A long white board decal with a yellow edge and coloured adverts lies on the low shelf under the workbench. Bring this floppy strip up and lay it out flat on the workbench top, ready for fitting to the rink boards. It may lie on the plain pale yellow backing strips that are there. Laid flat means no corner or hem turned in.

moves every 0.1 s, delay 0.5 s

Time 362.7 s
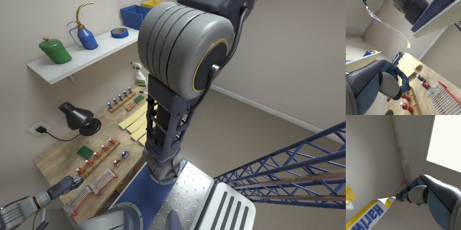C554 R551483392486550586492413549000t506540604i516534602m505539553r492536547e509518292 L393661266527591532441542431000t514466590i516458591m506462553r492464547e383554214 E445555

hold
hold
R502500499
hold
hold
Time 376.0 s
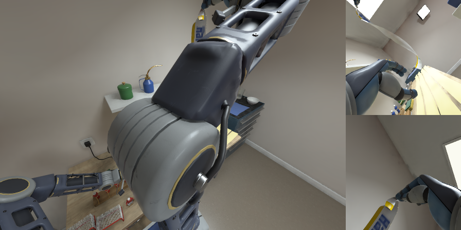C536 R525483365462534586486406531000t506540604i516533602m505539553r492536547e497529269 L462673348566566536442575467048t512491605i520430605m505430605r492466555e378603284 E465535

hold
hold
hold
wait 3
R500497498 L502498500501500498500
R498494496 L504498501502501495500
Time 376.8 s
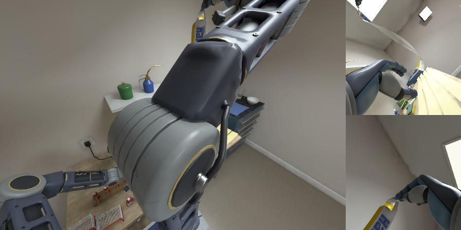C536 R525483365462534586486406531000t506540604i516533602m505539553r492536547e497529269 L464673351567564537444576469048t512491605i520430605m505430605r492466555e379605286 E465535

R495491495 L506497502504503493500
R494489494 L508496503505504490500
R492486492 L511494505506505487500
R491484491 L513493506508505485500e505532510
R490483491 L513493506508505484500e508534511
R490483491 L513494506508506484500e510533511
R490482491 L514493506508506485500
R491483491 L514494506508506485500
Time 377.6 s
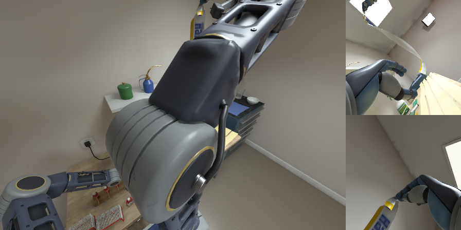C536 R523479363462534586486406531000t506540604i516533602m505539553r492536547e497529268 L467671353576553537453585476048t512491605i520430605m505430605r492466555e380613290 E465535

R491483491 L514494506508505484500
R490483491 L514494506508505484500
R490483490 L514493506508506484500
R490483490 L514493507508506484500
R492485492 L512495506507505486500
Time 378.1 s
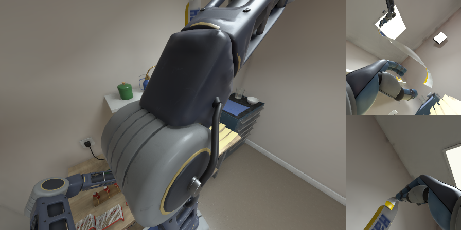C536 R517470359462534586486406531000t506540604i516533602m505539553r492536547e496529268 L475666356591523534478597492048t512491605i520430605m505430605r492466555e386630296 E465535

R493487493 L510496504506503489500
R495490494 L508496503504502492500
R497493495 L506497502503502494500
R499496497
hold
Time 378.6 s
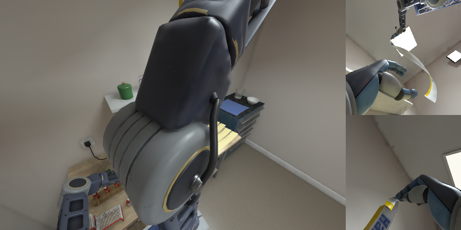C536 R511461355462534586486406531000t506540604i516533602m505539553r492536547e497529269 L482662360597491525508599507048t512491605i520430605m505430605r492466555e400645304 E465535

hold
L501499499
hold
hold
hold
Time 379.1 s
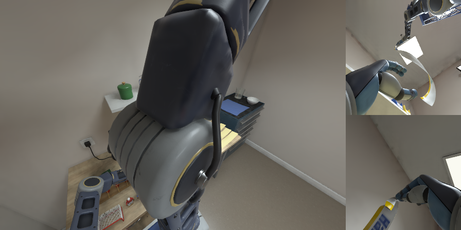C536 R509458354462534586486406531000t506540604i516533602m505539553r492536547e498529269 L485661361596478520519597512048t512491605i520430605m505430605r492466555e405649306 E465535

hold
hold
hold
hold
hold
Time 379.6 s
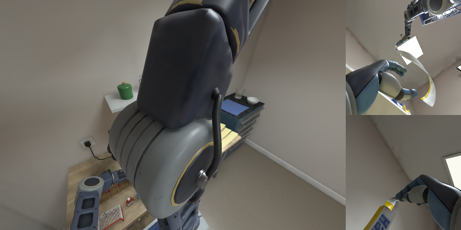C536 R509458354462534586486406531000t506540604i516533602m505539553r492536547e498529269 L485661361596479520519597512048t512491605i520430605m505430605r492466555e405649306 E465535

hold
hold
hold
hold
hold
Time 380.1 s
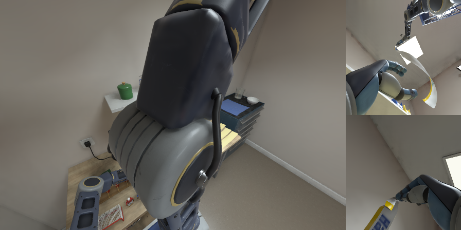C536 R509458354462534586486406531000t506540604i516533602m505539553r492536547e498529269 L485661361596479520519597512048t512491605i520430605m505430605r492466555e405649306 E465535

hold
hold
hold
hold
hold
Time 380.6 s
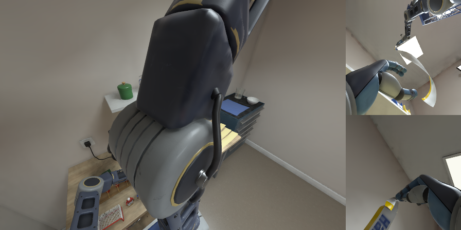C536 R509458354462534586486406531000t506540604i516533602m505539553r492536547e498529269 L485661361596479520519597512048t512491605i520430605m505430605r492466555e405649306 E465535

hold
hold
hold
hold
hold
hold
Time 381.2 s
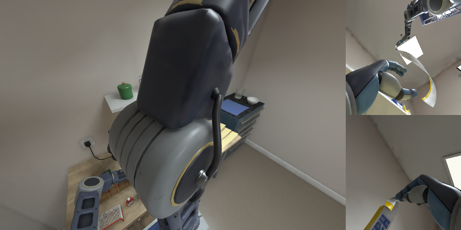C536 R509458354462534586486406531000t506540604i516533602m505539553r492536547e498529269 L485661361596479520519597512048t512491605i520430605m505430605r492466555e405649306 E465535

L500499500
L500499506
L501500513e510506504
L502502521
L501503528
L501502531
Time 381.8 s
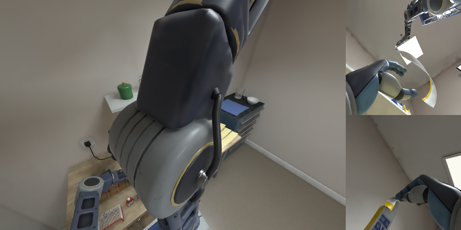C536 R509458354462534586486406531000t506540604i516533602m505539553r492536547e498529269 L485661362596479520519597512048t512491605i520430605m505430605r492466555e405649306 E465535

L500502531
L501502525
L501500517
L500499508
L500500502
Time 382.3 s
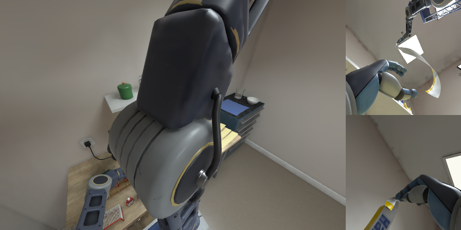C536 R509458354462534586486406531000t506540604i516533602m505539553r492536547e498529269 L485662374596479520519597512048t512491605i520430605m505430605r492466555e416652311 E465535

hold
hold
R501500498500498500500
R502502498500495500500
R502504499500492501500
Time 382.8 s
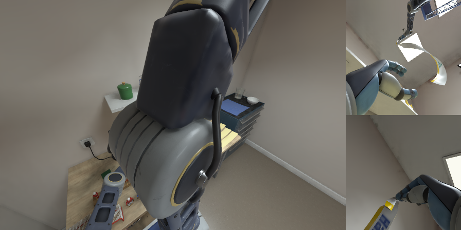C536 R509458354462534586486406531000t506540604i516533602m505539553r492536547e498529269 L486663382596479520519597512048t512491605i520430605m505430605r492466555e427655314 E465535

R502506499500490501500
R503507499501488501500
R504508499501486501500
R504509499500484501500
R504509499500484501500
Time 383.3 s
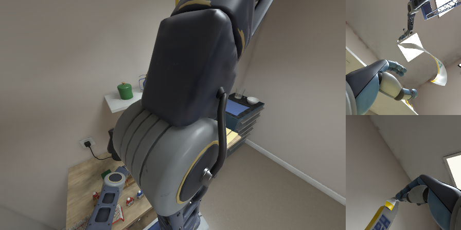C536 R509459354456534583485406530000t506540604i516533602m505539553r492536547e500528270 L486663382596479520519597512048t512491605i520430605m505430605r492466555e427655314 E465535

R504509499501484501500
R503509499501484501500
R503509500500484501500
R503509500500485501500
R503509499501485501500
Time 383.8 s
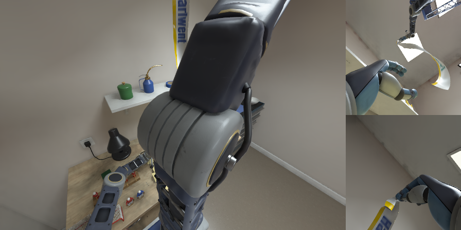C536 R510463354435532569479405525000t506540604i516533602m505539553r492536547e507528274 L485663382596479520519597512048t512491605i520430605m505430605r492466555e427655314 E465535

R503509499501484501500
R503509500500484501500
R503509500500484501500
R502508499501484501500
R502509500501485501500
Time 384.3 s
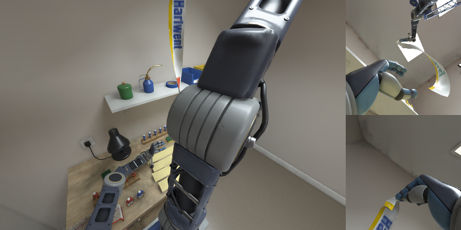C536 R510469354418530549475405517000t506540604i516533602m505539553r492536547e515529280 L485663382596479520519597512048t512491605i520430605m505430605r492466555e427655314 E465535

R502509500501485501500
R502509500500484501500
R502509500500484501500
R502509500501484501500e515509519
R502509500501485501500e515510519
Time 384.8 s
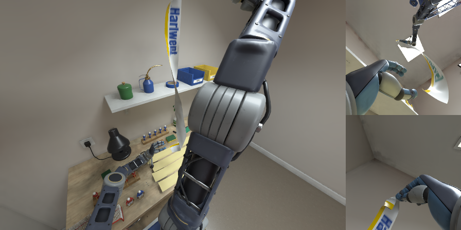C536 R511474354407528523473404508000t506540604i516533602m505539553r492536547e524531289 L485663382596479520519597512048t512491605i520430605m505430605r492466555e427655314 E465535

R503508499501485501500e511510520
R501507499500487501500
R501506500500489500500
R501504499500491500500
R501503499500494501500
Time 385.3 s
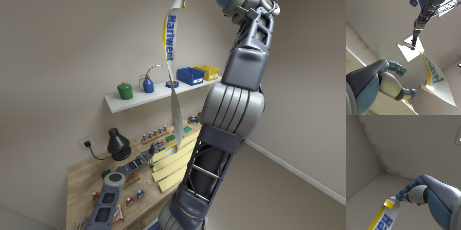C536 R512479354404526495474404499000t506540604i516533602m505539553r492536547e531535299 L486663382596479520519597512048t512491605i520430605m505430605r492466555e427655314 E465535

hold
R500500497501499500500
hold
R500499498
hold
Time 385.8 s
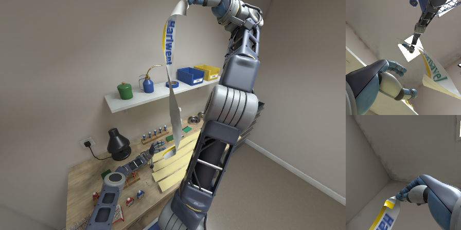C536 R513483354406525477476403494000t506540604i516533602m505539553r492536547e534539307 L485663382596479520519597512048t512491605i520430605m505430605r492466555e427655314 E465535

hold
hold
R500499498
hold
hold
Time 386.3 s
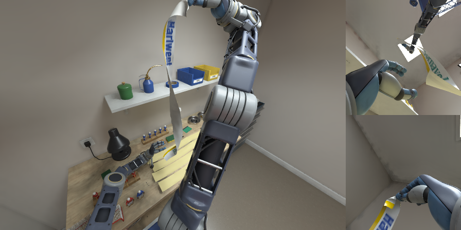C536 R512483354406526476475403493000t506540604i516533602m505539553r492536547e534539307 L485663382596479520519597512048t512491605i520430605m505430605r492466555e427655314 E465535

hold
hold
hold
hold
hold
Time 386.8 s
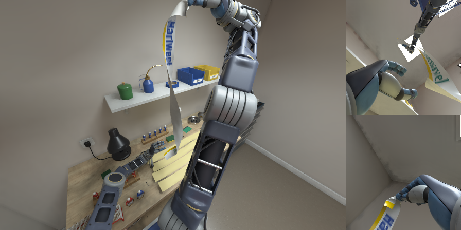C536 R512483354406526477475403493000t506540604i516533602m505539553r492536547e534539307 L485663382596479520519597512048t512491605i520430605m505430605r492466555e427655314 E465535

hold
hold
hold
hold
hold
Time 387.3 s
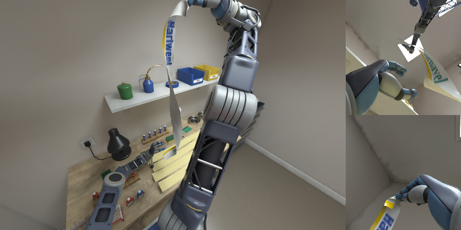C536 R512483354406526477475403493000t506540604i516533602m505539553r492536547e534539307 L485663382596479520519597512048t512491605i520430605m505430605r492466555e427655314 E465535

L494497498500499501500
L486495496499499503500
L477493493497498505500
L470492490496497507500e453481485
L464493484495496510500
L462495478494495513500
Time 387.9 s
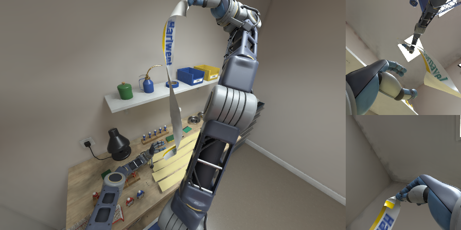C536 R512483354406526476475403493000t506540604i516533602m505539553r492536547e534539307 L485663382596479520519597512048t512491605i520430605m505430605r492466555e426654313 E465535

L464499474493494514500
L470503472493494514500e454468468
L475507470492495515500e461472469
L479511469492495515500e468472471
L484513471494495513500
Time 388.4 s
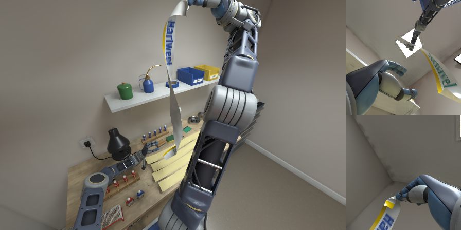C536 R512483354406526477475403493000t506540604i516533602m505539553r492536547e534539307 L470661378596493527505600506048t512491605i520430605m505430605r492466555e400642305 E465535

L489512474495496510500
L494510480496498508500
L497507485497498506500
L499504491
hold
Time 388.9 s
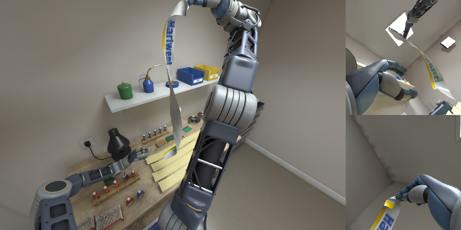C536 R512482354406526477475403493000t506540604i516533602m505539553r492536547e534539307 L455665363590523536479597491048t512491605i520430605m505430605r492466555e380627290 E465535

hold
hold
hold
hold
L501498500
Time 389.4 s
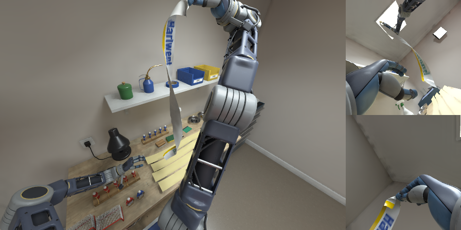C536 R512482354406526476475403493000t506540604i516533602m505539553r492536547e534539307 L453670355586534539469594485048t512491605i520430605m505430605r492466555e377622285 E465535

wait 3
R502498497 L503499498503500500500
R503497496 L507499497506500501500
R504497494 L511500496509499501500
R505496492 L514500495511499501500
R506495490 L518500494515499502500
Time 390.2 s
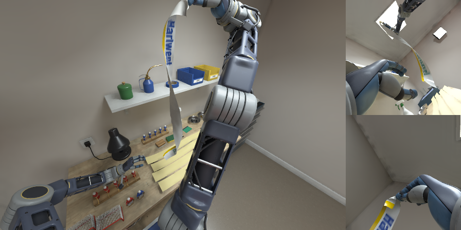C536 R512482354406526477475403493000t506540604i516533602m505539553r492536547e534539307 L453670356586534538469594485048t512491605i520430605m505430605r492466555e377622285 E465535

R507495490 L521500494518498502500
R508494489 L522501493518498502500e503520500
R508494489 L522501493518498502500
R507494489 L522500493519498502500
R507495489 L523500493519498502500
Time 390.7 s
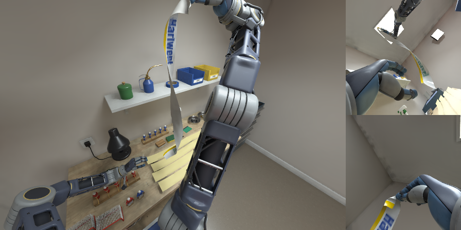C536 R514481351406526477475403493000t506540604i516533602m505539553r492536547e535539306 L458670354585529544468595499048t512491605i520430605m505430605r492466555e377627286 E465535

R508494489 L522500493519498502500
R508494489 L522500494518498503500
R508495490 L522500494518499503500e510506511
R508494489 L522501494519499502500e512503514
R508494489 L522501494519498502500e514500517
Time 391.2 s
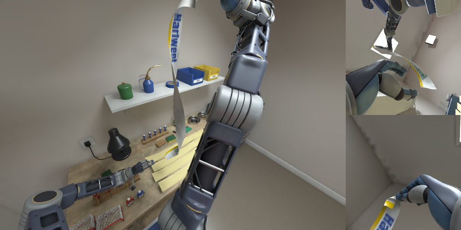C536 R518479347406526477475403493000t506540604i516533602m505539553r492536547e536539304 L469670352582514555464588530048t512491605i520430605m505430605r492466555e380637287 E465535

R508494489 L522501494518498502500e513500515
R507495490 L519500494516499502500e511503511
R506496492 L516500495513499502500e510502510
R504496493 L512500496510499501500e508498509
R503497495 L508500497507499501500e507496509
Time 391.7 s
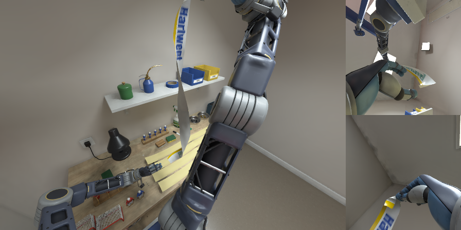C536 R522476341406526477475403493000t506540604i516533602m505539553r492536547e538539303 L482670348580495560459569559048t512491605i520430605m505430605r492466555e386640293 E465535

L504499498
L502499499501500500500
hold
hold
hold
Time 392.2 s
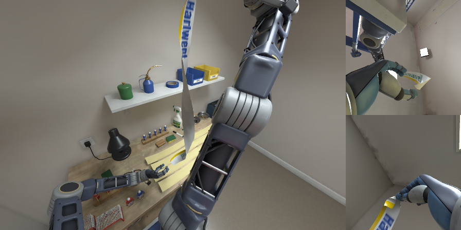C536 R524474338406526477475403493000t506540604i516533602m505539553r492536547e539540303 L489671346579484559457554572048t512491605i520430605m505430605r492466555e391640298 E465535

hold
R500499497
hold
L499499498
hold
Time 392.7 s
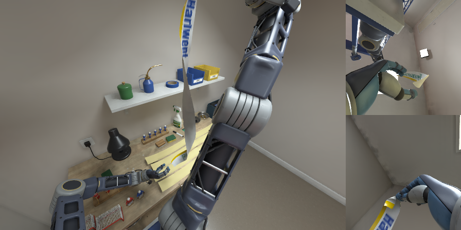C536 R525474338406526477475403493000t506540604i516533602m505539553r492536547e540540303 L490670346579483559456553573048t512491605i520430605m505430605r492466555e391640299 E465535

hold
L501499499
hold
hold
hold
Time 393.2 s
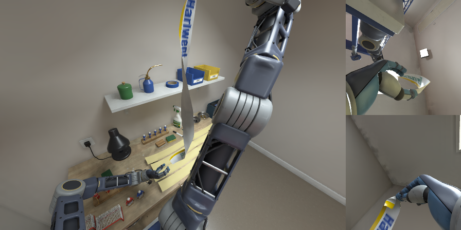C536 R524474338406526476475403493000t506540604i516533602m505539553r492536547e539539303 L490670346579483559456553573048t512491605i520430605m505430605r492466555e391640298 E465535

hold
hold
hold
hold
hold
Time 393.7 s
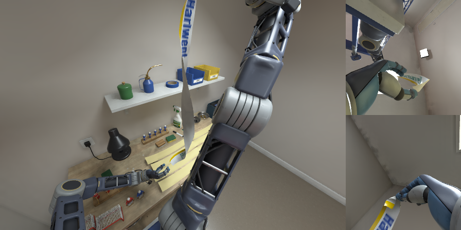C536 R524474338406526477475403493000t506540604i516533602m505539553r492536547e539539303 L490670346579483559456553573048t512491605i520430605m505430605r492466555e391640298 E465535

hold
L503499501
L506499503
L509499506
L511500509
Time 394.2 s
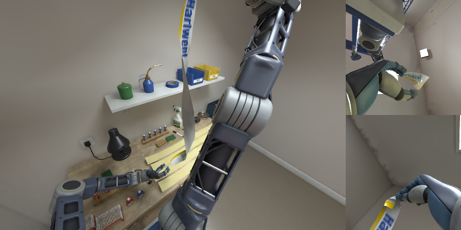C536 R524474338406526477475403493000t506540604i516533602m505539553r492536547e539539303 L490670346579483559456553573048t512491605i520430605m505430605r492466555e391640298 E465535

L515500511
L517499512
L516498511
L513499510
L510499507
